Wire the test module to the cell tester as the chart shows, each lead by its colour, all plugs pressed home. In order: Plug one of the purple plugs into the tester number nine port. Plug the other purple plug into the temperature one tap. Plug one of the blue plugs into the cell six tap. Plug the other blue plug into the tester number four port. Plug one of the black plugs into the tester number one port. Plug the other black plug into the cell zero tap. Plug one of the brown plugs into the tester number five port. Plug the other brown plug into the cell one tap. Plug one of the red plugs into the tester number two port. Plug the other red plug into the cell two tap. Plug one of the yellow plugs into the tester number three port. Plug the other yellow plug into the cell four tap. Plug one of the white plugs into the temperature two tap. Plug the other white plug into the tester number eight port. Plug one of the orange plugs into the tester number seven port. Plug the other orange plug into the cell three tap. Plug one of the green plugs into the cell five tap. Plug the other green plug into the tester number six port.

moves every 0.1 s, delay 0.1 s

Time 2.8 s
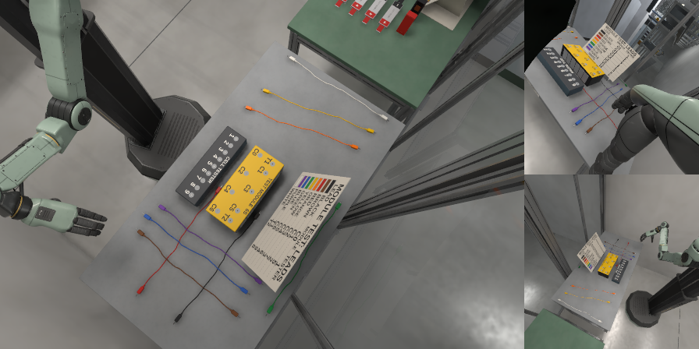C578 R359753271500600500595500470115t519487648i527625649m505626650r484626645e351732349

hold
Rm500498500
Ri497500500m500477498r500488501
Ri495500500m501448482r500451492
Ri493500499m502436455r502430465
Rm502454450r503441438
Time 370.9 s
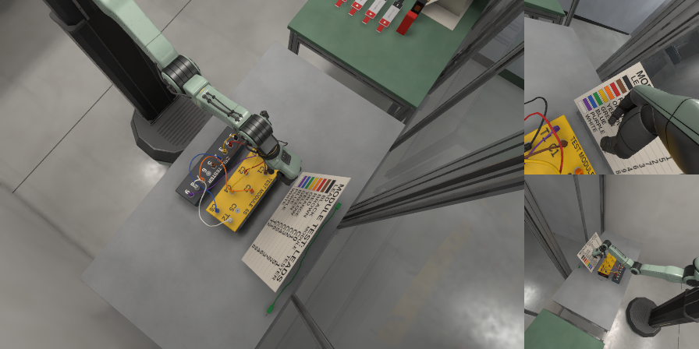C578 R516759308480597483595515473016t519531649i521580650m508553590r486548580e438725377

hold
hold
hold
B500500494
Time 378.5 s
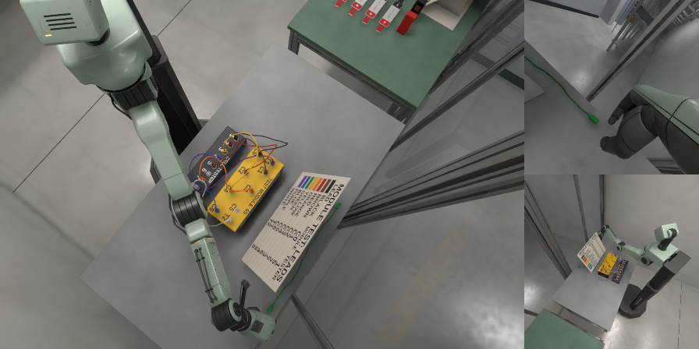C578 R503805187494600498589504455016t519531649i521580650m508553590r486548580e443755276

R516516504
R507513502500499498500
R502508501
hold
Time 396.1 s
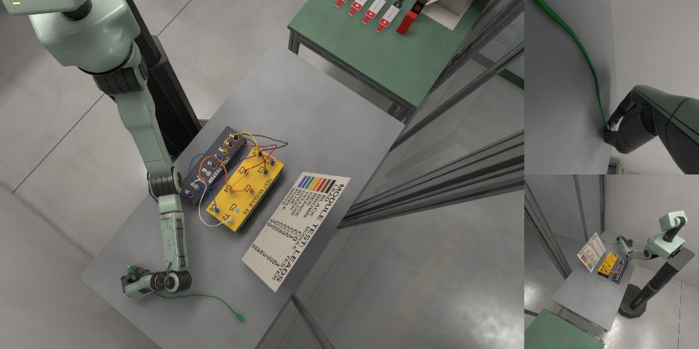C578 R378819222440562551433496426000t518543648i522569650m508552580r486549571e416775302

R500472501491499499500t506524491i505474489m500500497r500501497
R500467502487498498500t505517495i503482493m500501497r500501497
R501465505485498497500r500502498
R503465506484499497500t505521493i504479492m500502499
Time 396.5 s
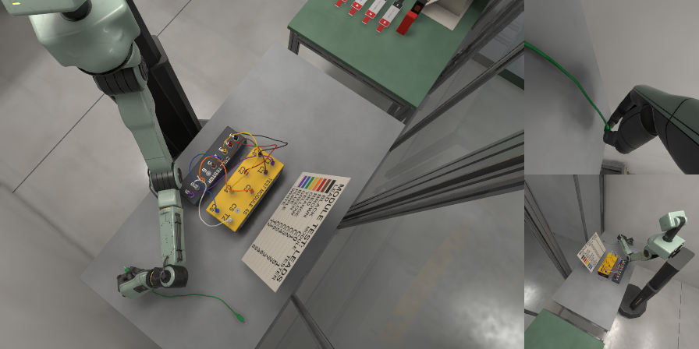C578 R378808222441570541434488426000t518543648i522568650m508552576r486551567e415779308

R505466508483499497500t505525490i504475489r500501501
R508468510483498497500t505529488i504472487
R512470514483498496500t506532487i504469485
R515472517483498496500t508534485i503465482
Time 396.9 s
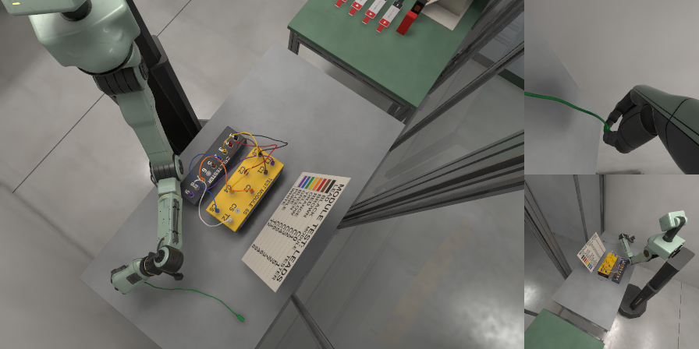C578 R381793225445581519435472429000t518543648i526568651m508554575r486552567e414784317

R518475520483498496500
R520479522483498496500i507466483
R522483523484497496500
R524486525484497495500
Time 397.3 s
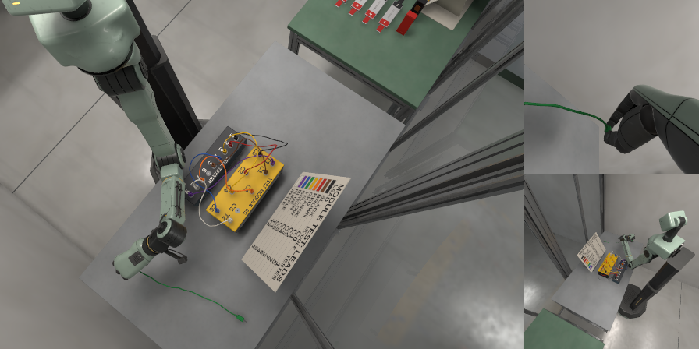C578 R390781234451587491435457437000t516543648i522568650m508554575r486552567e414790333

R526488526484497494500
R527490527484496494500
R529493527484495494500t511535484
R531495527485495493500
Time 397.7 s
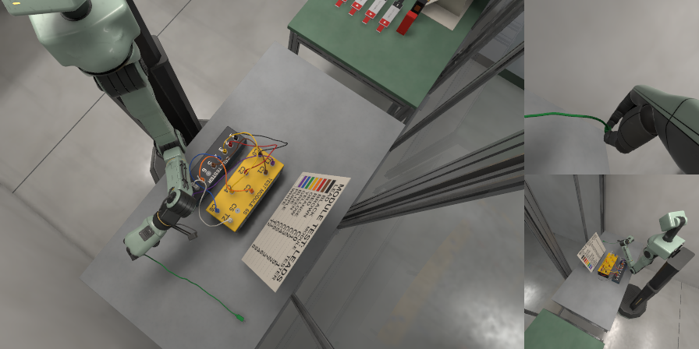C578 R400776243459586469435449444000t516543648i522568650m508554575r486552567e413793345

R534496527486494492500
R536497527486493492500
R538497527487493491500
R541497526488492490500
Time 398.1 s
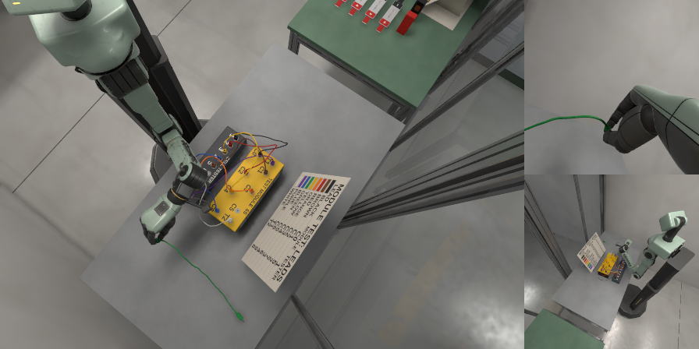C578 R415774255472580447434444450000t518543648i522568650m508554575r486552567e406795360

R543499525490491489500
R543500523493490488500
R544501521496489488500
R545501519499489487500
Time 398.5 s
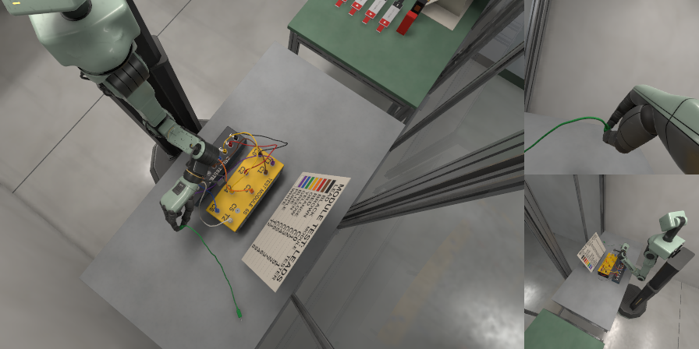C578 R437772267496573431431448449000t519543648i522568650m508554575r486552567e398794366

R545502517502490486500
R544504515505490486500
R542505513508490486500
R538506512510491486500
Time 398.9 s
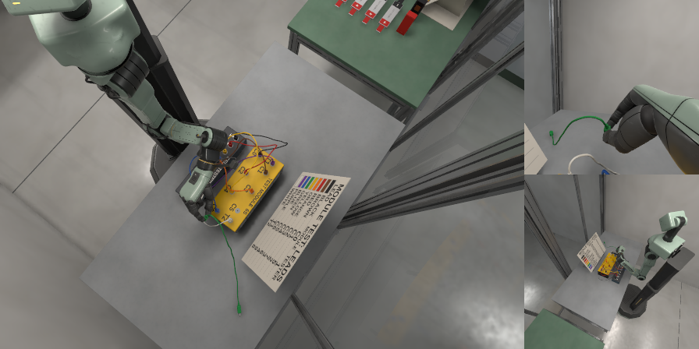C578 R455773274517573434430462439000t519543648i522568650m508554575r486552567e400795364

R535507510512493487500
R531509508513494488500
R525514507513495490500
R519519505511497492500
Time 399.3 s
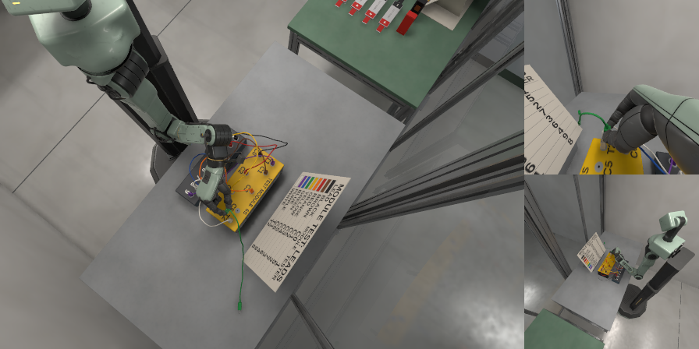C578 R471776279539577449432486428000t519543648i522568650m508554575r486552567e408795360

R510520503507498495500
R502517501
R500509500
R500502500t507529488i505472488r500500499
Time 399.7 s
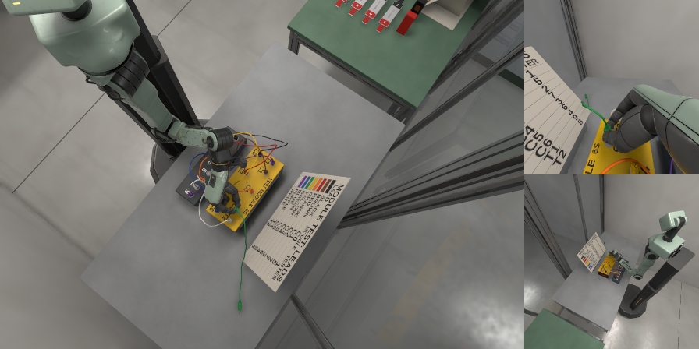C578 R476785281546579459434500425000t519543648i522568650m508554575r486552567e407795361

Rt502522492i504477491m500500499
Rt502516495i503482494
hold
Rt503517495m500500501
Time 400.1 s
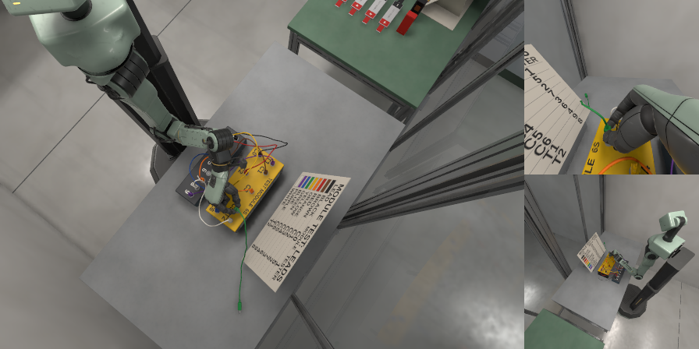C578 R476785281546579459434500425000t518542648i522569651m508554575r486552567e407795361

hold
hold
R500505501499500499500
R500510501499500498500
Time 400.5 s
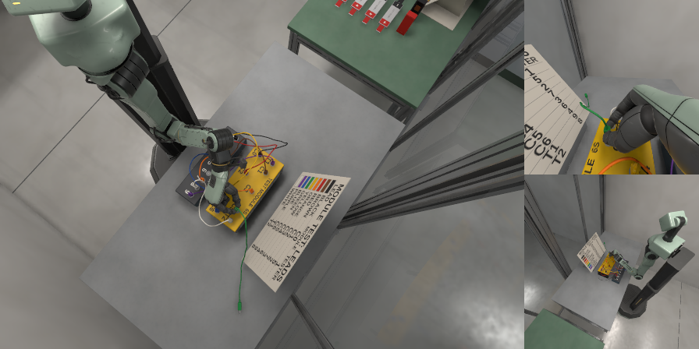C578 R476785281546579459434500425001t518542649i522568651m508554575r486552567e407795361

R500507501499500498500
hold
hold
hold
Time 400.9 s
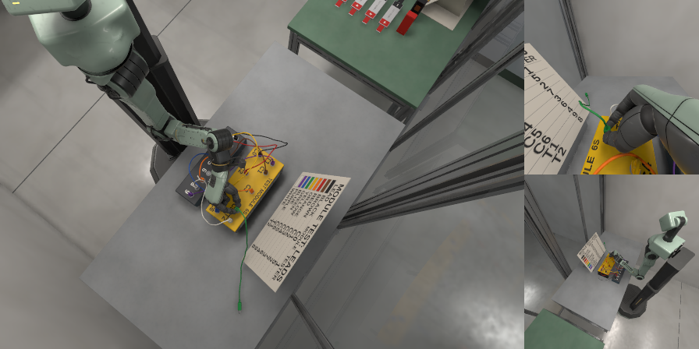C578 R476788281548577458434500425001t518542649i522568651m508554575r486552566e403795362

hold
R499500500
hold
R500501499501500501500
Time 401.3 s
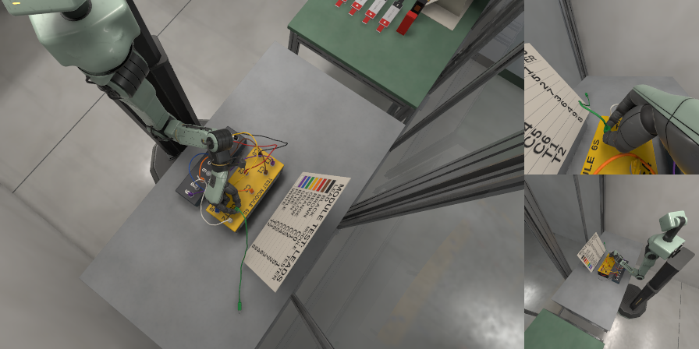C578 R476788281548577458434500425001t518542649i522568651m508554575r486552566e403795362

R500502499
R500502500
R500503500
R500505500
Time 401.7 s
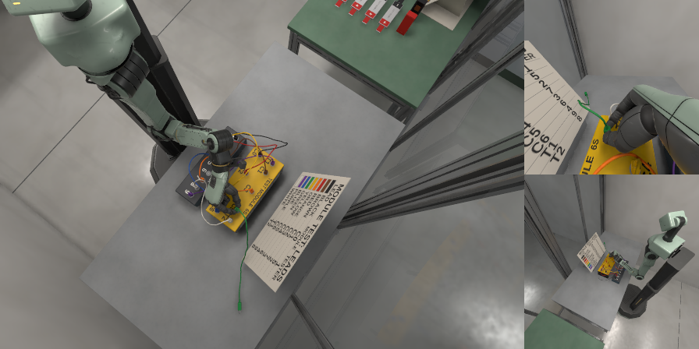C578 R476788281547578459434500425001t518542649i522568651m508554575r486552566e404795362

R500505500
R500504500
R500503500
Rt503522492i503478491r500500501
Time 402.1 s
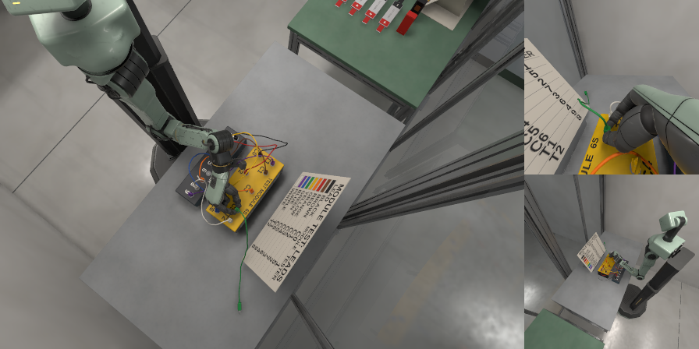C578 R476790281547578459434500425001t519542649i523568651m508554575r486552566e403795363

R500502499t504526491i504474489
Rt504529489i505471487
Rt505533486i507467484
R501505500t505537484i507464482
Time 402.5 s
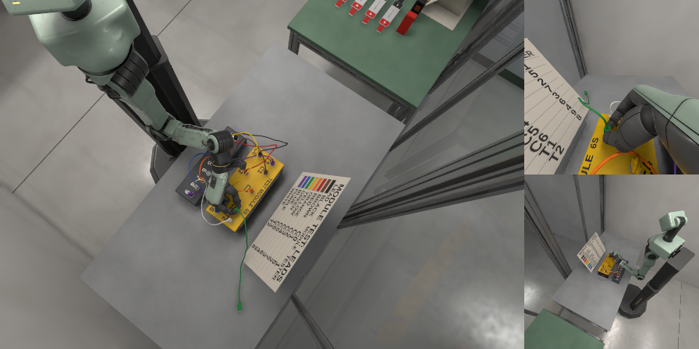C578 R476790281547578459434500425000t518542649i522568650m508554575r486552567e403795363

R501509500i507464481
R501509500
hold
hold
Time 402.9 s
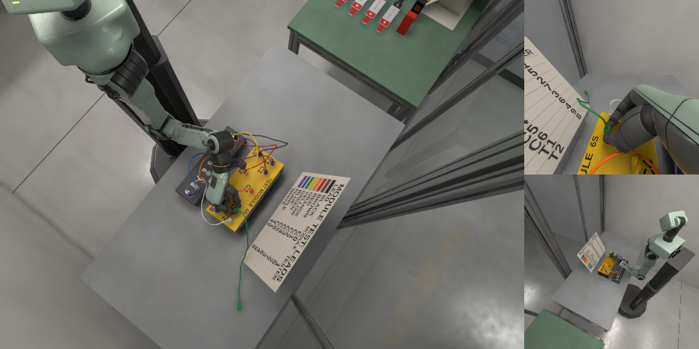C578 R476791281547578458434500425000t518542649i523568650m508554575r486552567e402795363

R502508499
R503511499
R502513500
R503514499
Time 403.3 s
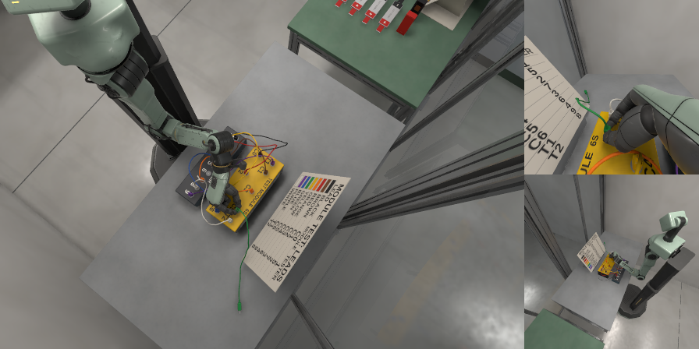C578 R476793281547577458434500425000t518542649i523568650m508554575r486552567e401795364

hold
hold
hold
R502508499
R501504499
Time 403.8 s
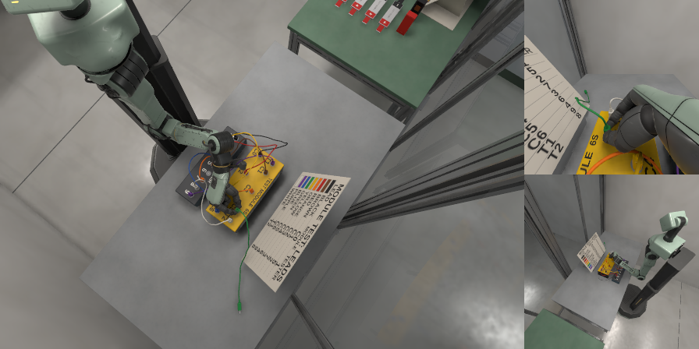C578 R476793281548577458434500425000t519543649i523568650m508554575r486552567e401795364

R500500499
R499498499
R499498499
hold
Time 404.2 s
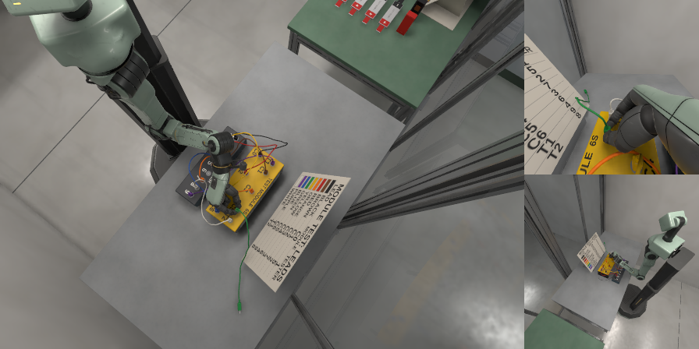C578 R476793281547578459434500425000t518542649i522568650m508554575r486552567e402795363

hold
hold
hold
R499501500t506533486i506467484m500499501r500499501
R499503500t504518493i502483492m500498504r500498505
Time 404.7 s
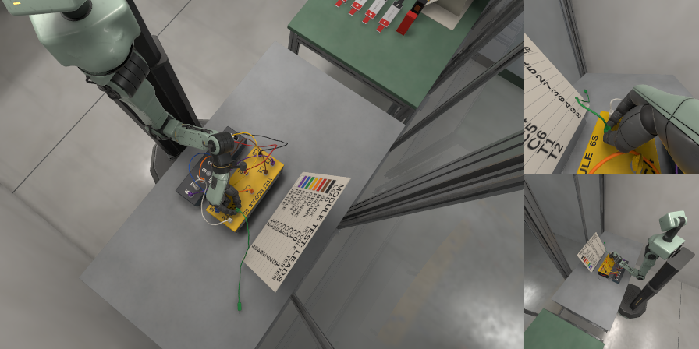C578 R476793281547578459434500425000t518542649i522568650m508554576r486552567e402795363

Rt502499499i499503499m500500507r500497508
R500501500t502493500i499510500m500499508r500499506
R500492500t501492500i499510500m500500507r500499508
R500483500t501493500i499509500m499500505r500499508
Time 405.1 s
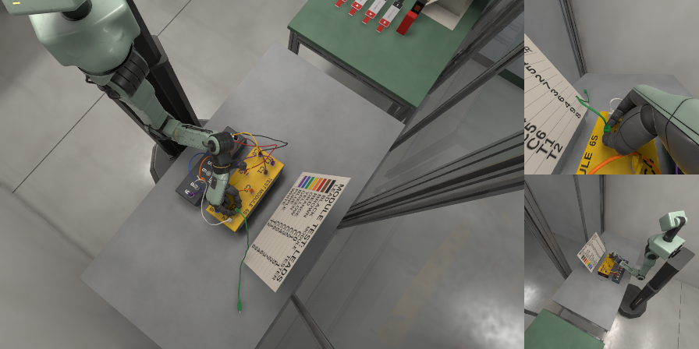C578 R476792281547578459434500425006t519538648i521574650m508553584r486550575e401795364

R500481500t500497500i499502500m499500505r500499508
R500484500t500500501m500500503
R500490499i500499500m500500502
Rt500501500i500499500r501500500
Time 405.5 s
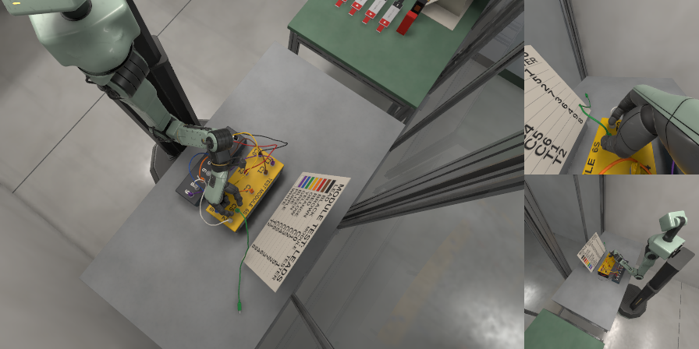C578 R476785281547578459434500425013t520533649i520579650m508552589r486548584e406795361

Rr500500497
Rr500500496
hold
hold
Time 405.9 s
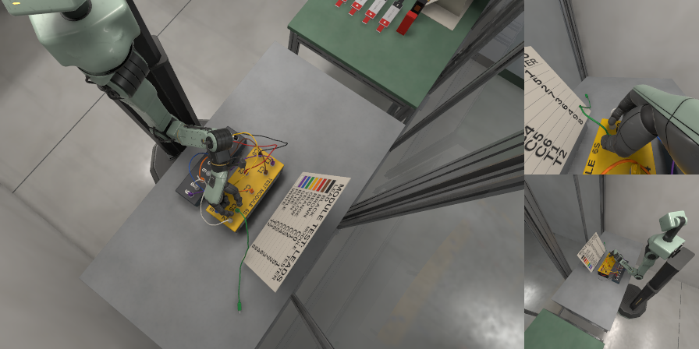C578 R476785281547578459434500425012t520534649i520578650m508553589r487548580e406795361

hold
R501493499499499500500t500498500i500502500
R503486497499498501500t500497500
R506483493498496504500i500502500
R508483488496493506500
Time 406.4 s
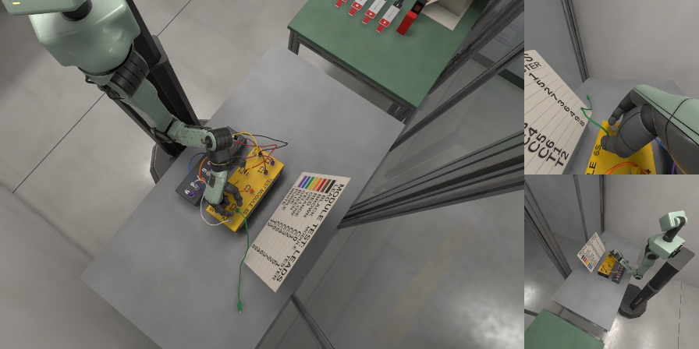C578 R477780280547578459436498423015t520532649i521580650m508553590r487548580e410795359

R508484486495492506500
R506486487496493505500
R504490490497495504500
R502494494498497502500
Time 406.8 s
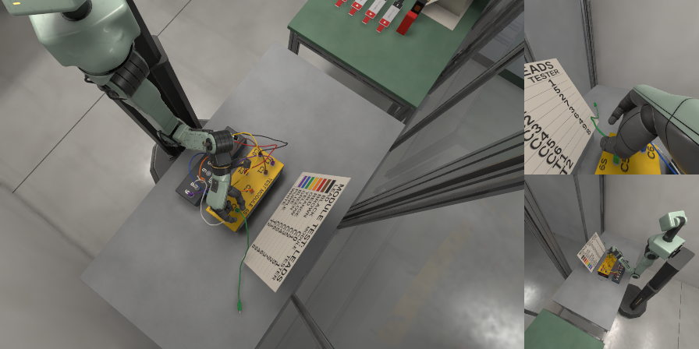C578 R480774275545580459444489418016t520531649i521580650m508553590r487548580e415794356

R502497497
R501499499499500500500
hold
hold
